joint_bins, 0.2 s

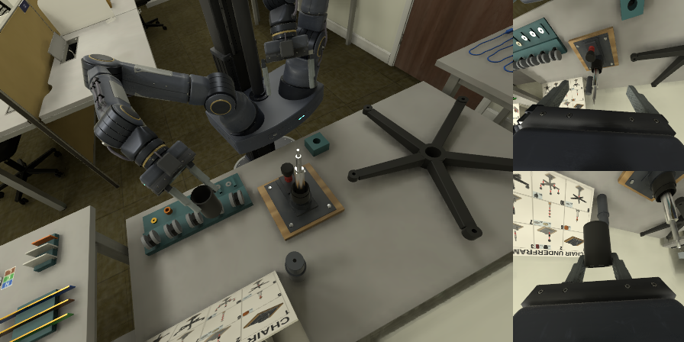R joints 120 42 115 104 -33 47 -31, 426 -434 1009, 75 25 -62, -32 95 0, 47. L joints -68 7 -3 116 -31 50 46, 281 -70 1014, 44 -29 -85, 55 83 0, 110. Torso joints 405. Base. Camera 737 -421 1426, -56 22 -80, 57 80 -18

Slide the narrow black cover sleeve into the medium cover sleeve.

113 133 132 121 135 149 114 102 128 128 128 128 128 128 128 254 128 128 128 128
